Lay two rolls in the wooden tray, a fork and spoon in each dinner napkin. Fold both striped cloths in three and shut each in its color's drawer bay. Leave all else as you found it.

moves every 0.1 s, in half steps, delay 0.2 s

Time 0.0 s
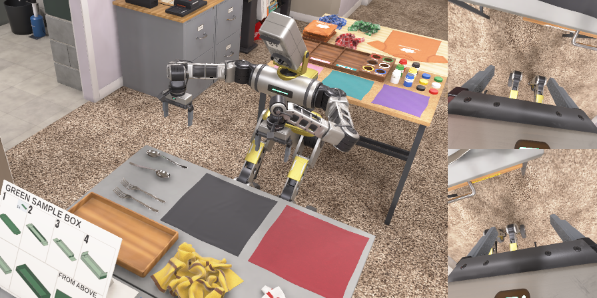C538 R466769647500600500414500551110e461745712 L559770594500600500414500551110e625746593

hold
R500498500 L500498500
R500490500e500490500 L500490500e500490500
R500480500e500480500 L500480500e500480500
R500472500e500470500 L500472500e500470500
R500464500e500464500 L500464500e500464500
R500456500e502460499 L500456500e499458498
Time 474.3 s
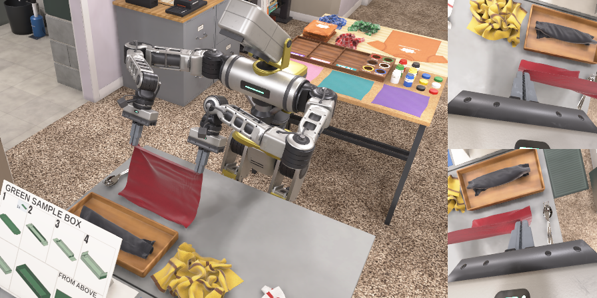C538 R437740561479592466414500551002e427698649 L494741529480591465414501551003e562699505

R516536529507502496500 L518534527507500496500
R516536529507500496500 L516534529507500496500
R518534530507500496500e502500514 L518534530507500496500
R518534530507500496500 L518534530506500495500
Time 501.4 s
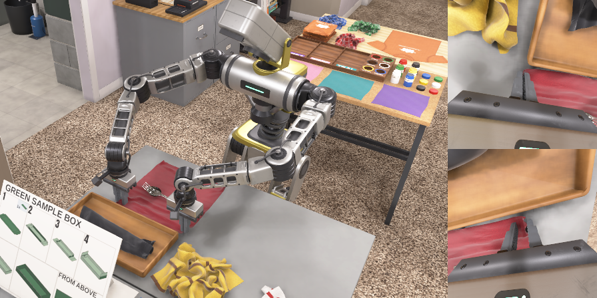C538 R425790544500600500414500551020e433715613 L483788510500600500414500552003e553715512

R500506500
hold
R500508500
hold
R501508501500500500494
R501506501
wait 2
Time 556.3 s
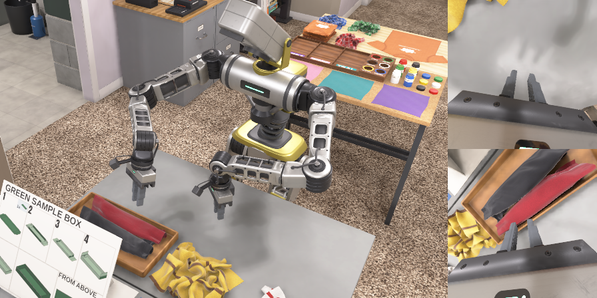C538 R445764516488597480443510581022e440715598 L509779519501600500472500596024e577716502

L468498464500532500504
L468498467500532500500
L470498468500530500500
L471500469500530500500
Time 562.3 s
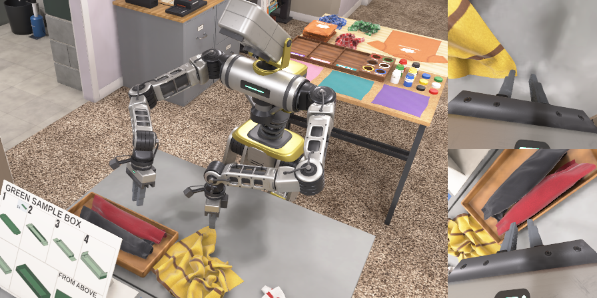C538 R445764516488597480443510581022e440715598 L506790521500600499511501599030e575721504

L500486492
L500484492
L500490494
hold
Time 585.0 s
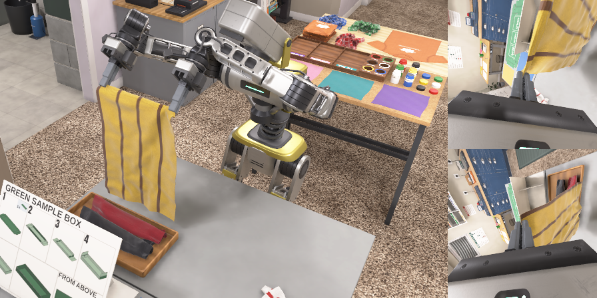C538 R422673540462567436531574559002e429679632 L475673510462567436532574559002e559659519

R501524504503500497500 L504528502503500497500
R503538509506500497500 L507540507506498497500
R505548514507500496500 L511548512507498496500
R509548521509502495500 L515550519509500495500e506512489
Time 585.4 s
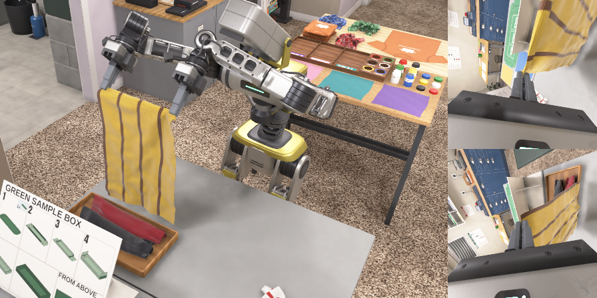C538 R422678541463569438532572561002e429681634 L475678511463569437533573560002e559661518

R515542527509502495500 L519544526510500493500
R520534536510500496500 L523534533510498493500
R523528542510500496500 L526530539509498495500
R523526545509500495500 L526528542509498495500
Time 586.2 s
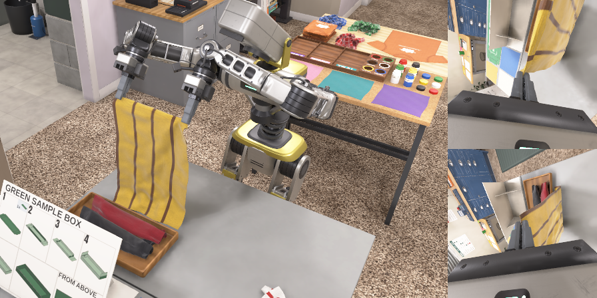C538 R430693556468579447538562569002e428686644 L484693526468579447538562569002e560662516

R521534540512500492500 L526534539514498492500e507490504
R521534540513500493500 L526536539513498490500e503494503
R521534540514500492500 L526536539513500490500
R522534537514500492500 L524536537514500492500
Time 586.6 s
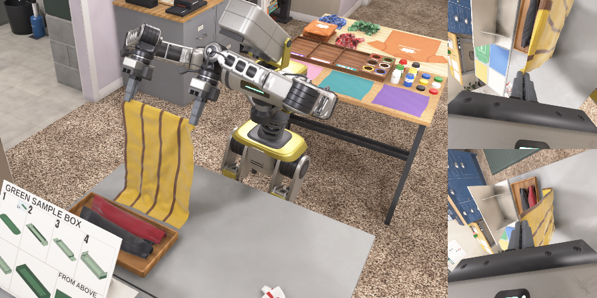C538 R435700565472584454540554574002e428688649 L488699535473584454541554574002e561661517

R522536537514500492500 L524536535514498492500
R519536537514502492500 L523538536513498490500
R519538537514502492500 L523540536513500490500
R519540537514500492500 L522542535516500491500
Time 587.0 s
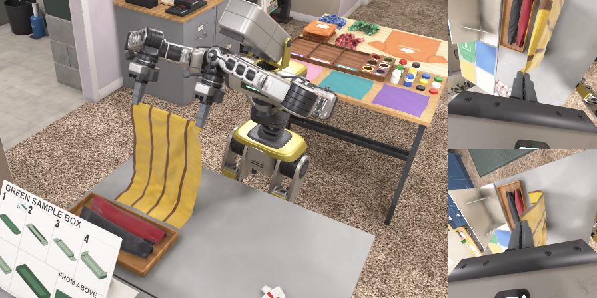C538 R440707573478590463544543579002e429689654 L493707543478590462543544579002e559663516

R519540534514500492500 L523542533516498491500
R519540534517500492500 L523542533516498491500
R519540534517500492500 L522542535516500491500
R519540534516500491500 L522542535517500489500
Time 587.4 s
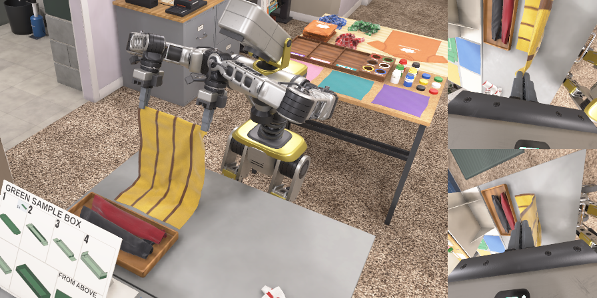C538 R444716580484595472546532583002e429692657 L497715550483594472545533583002e557668515

R517540536517500489500 L522542535517500489500
R519540534519500491500 L523542533519500488500e495522494
R519540534519500491500 L522542532519500488500
R519542534519500491500 L522544532519498488500
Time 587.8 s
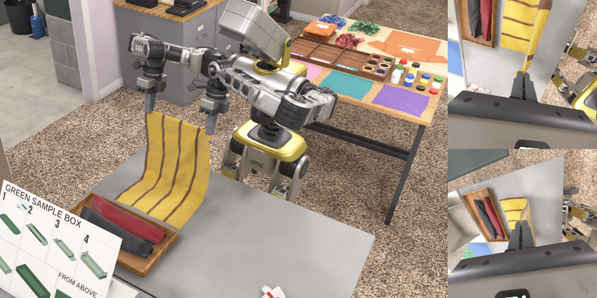C538 R448724587491598484548518586002e430694660 L501724557490598484548519586002e556673513

R517542533520500489500e503502511 L520544533519498488500
R517542533520500489500 L520544533519500488500
R517540533517500489500 L522544532519500488500
R517540533517500489500 L522544532519500488500
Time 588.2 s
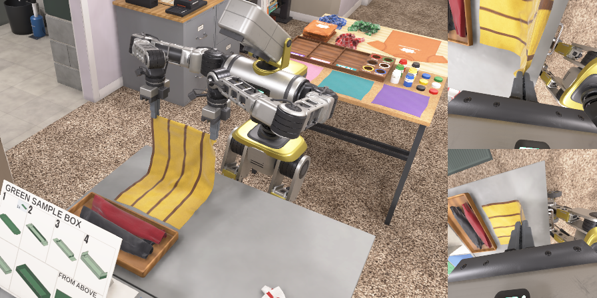C538 R452733594498600498549503587002e431695662 L505733564498600497548503587002e554680512

R520540533520500489500 L522542535519500488500e493552493
R520540533520500489500 L523542533519500488500e495554494
R520540533519500491500 L523540533519500488500
R519540534517500489500 L523540533519500488500
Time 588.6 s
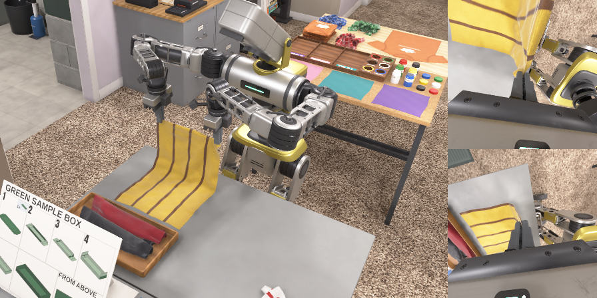C538 R456742601507599511548487587002e431697663 L509742571506599511548487587002e552690511

R516542534517500489500 L520542533517500489500
R515544530516500491500 L520546530517500489500
R513542526514500492500 L518546527514500489500
R512534519511500495500 L515538522512500492500
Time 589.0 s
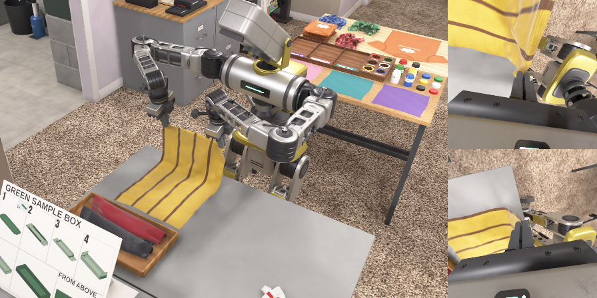C538 R460751608515596524547472584002e431699665 L513751578514596523547473584002e552699510

R507526513507498496500 L511528514509500495500
R504514507 L507516507
hold
hold
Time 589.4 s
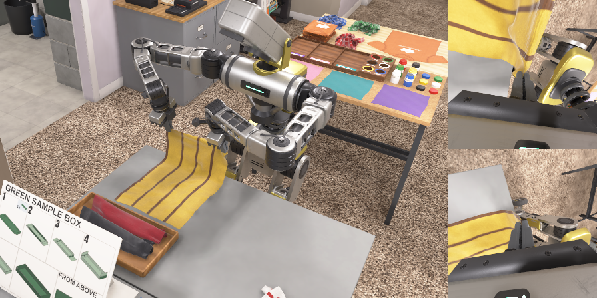C538 R462757611518594529545466582002e431701664 L514757581517594529546466582002e552705511

hold
hold
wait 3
R495504494 L499504493
R490510487 L495510486
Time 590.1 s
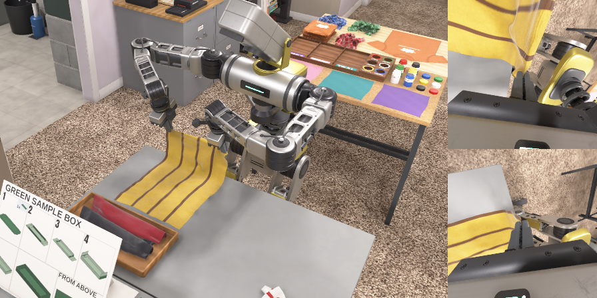C538 R462757611518594529545466582002e431701664 L514757581518594529546466582002e552705511

R485516478500500503500 L488514478
R482518473 L487518474497500500500
R482520473497502503500 L485520473496500501500
R482522473 L487522471
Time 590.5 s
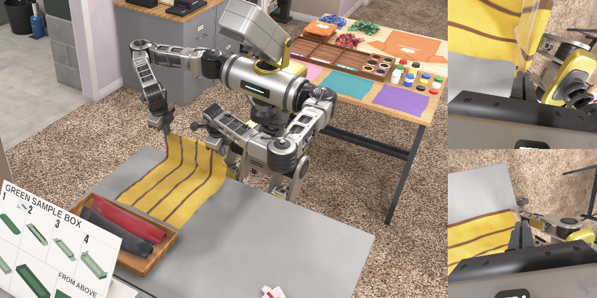C538 R459760607517594529546466582002e430702660 L512760577517594529546466582002e553706510

R482524473497500503500 L485524470497500503500
R482524473496500504500 L487524471494500503500
R482524473493500504500 L485524473494500503500
R484526474493500504500 L485524473494500503500
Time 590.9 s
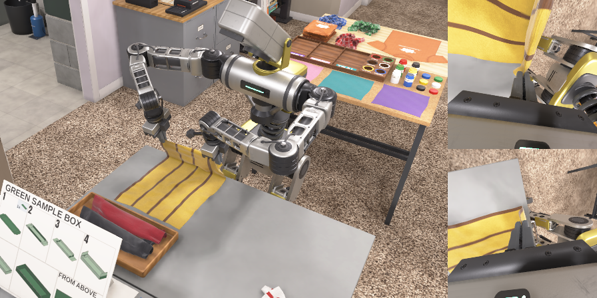C538 R455765601516595526547469583002e429704656 L509765571516595526546470583002e554708509

R485528476494500505500 L485526473493500504500
R484526477494500505500 L487526474493500504500
R482526475493500504500e498500486 L487526474493500504500
R482528475493500504500 L487526474493500504500
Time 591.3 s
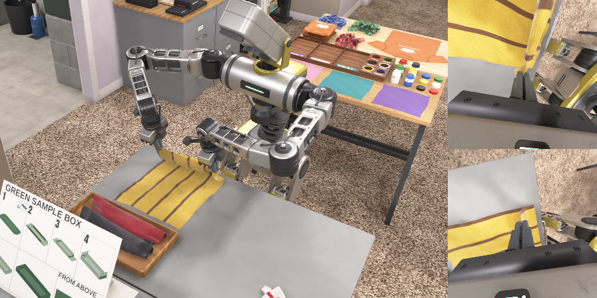C538 R452770595513597522548475584002e428705653 L506770565513597522547475585002e555709509

R482526475491500505500 L487526471491500505500
R484526477493500507500 L487526471490500504500
R485528476493500507500 L488526473491500503500
R484528474491500505500 L488528476493500504500
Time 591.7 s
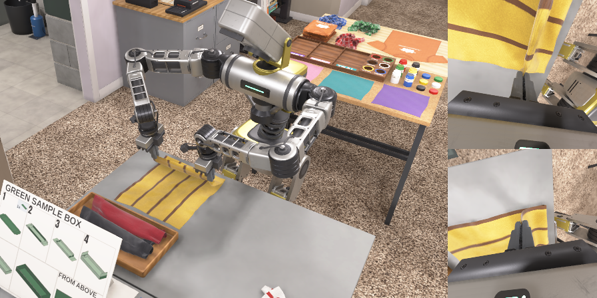C538 R449776590510598516548481586002e428706650 L502776560510598516547481586002e555710510

R485528476491498505500 L487528474491500505500e500502500
R484528477491500505500 L487528474490500504500e496496501
R485528478491500505500 L488528476490502504500e499502501
R484528480491500505500 L489528477491500505500
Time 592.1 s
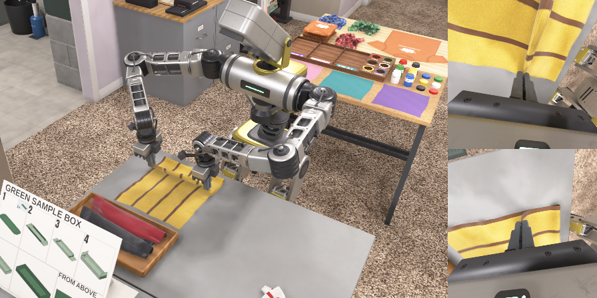C538 R446782584506599510548488587002e428709647 L499782554507599510548488587002e554711510

R488526484494500505500 L493526481493500504500
R490518490496500504500 L496518487494500503500
R495510494 L499510493
L500504497
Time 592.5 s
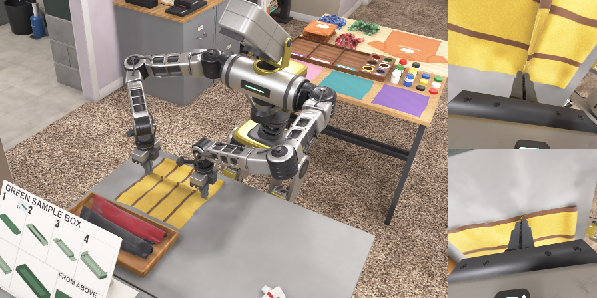C538 R444787581503600505548494587002e428710645 L497787551503600506548494587002e554713511

hold
hold
R497500503500500503514 L501500499500500500504
R496500501500500503504
R497500500500502500500 L500500497499500499506
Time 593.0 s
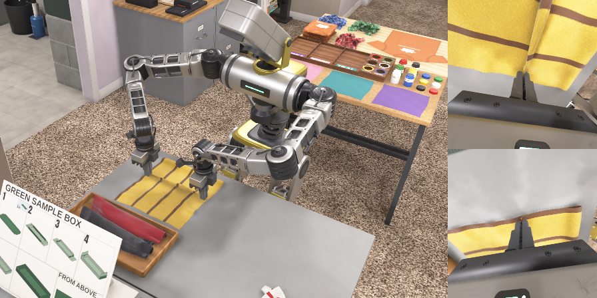C538 R444788580503600505548494587002e428711645 L497788551503600505548494587002e554713511

R500500497500500500506
R500500497500500500510 L499498496499500501504
R497500497 L499498496
R497500497 L497500497500500500503
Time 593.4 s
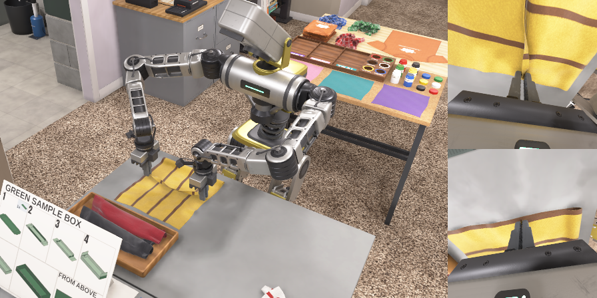C538 R443788580502600505549495587013e428711645 L497788550504600505548494587012e554713511

hold
R499500499 L499500499
hold
R500498500500500500505
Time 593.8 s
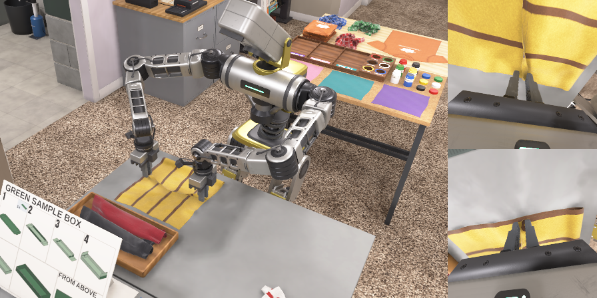C538 R443788580503600505549494587013e428711644 L497787549503600504548495587015e554713511

hold
R500500500500500500497
hold
hold
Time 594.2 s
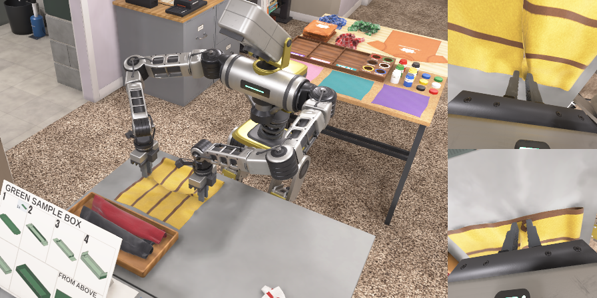C538 R443787580503600505549494587015e428711644 L497787549503600504548495587015e554713511

hold
R497484497 L502484496500500500504
R492468491500500500507 L499468487500500500507
R481458477499500501500 L488460473
R470458460499500501508 L477458458499500501505
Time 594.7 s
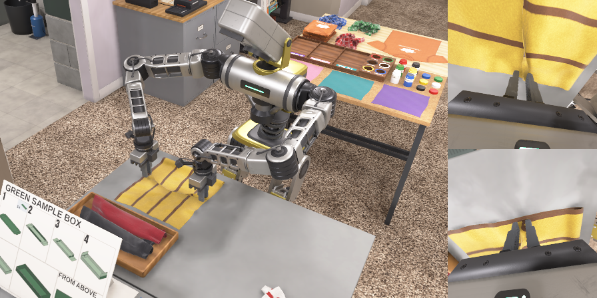C538 R442785579503600505549494587015e427710644 L497785549503600504548495587022e555711510

R465468448496500501500 L469466447496500504500
R462478440494500503500 L465478440493500504500
R461486438496500504500 L464488438494500503500e490488504
R461492438496500504500 L461492438496500501500e487488507
